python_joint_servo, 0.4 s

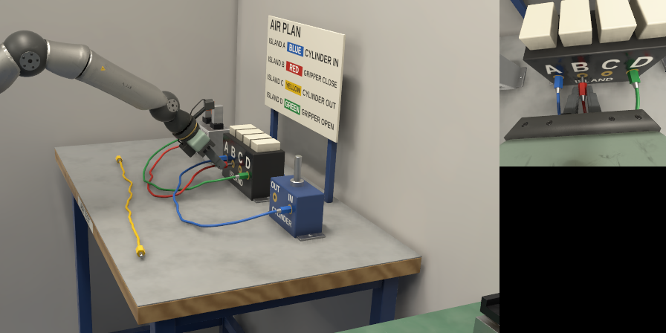R joints 4 51 14 70 -30 18 24, 837 44 67, 68 3 -73, 2 -100 -3, 15. Torso joints 482. Camera 215 -1572 626, 38 87 -31, 92 -39 3
arm.servo_j([0.078, 0.898, 0.241, 1.225, -0.520, 0.316, 0.426])
arm.gripper.move(0.015)
torso.move(0.482)

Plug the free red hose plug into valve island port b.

arm.servo_j([0.083, 0.945, 0.263, 1.139, -0.515, 0.356, 0.399])
arm.gripper.move(0.000)
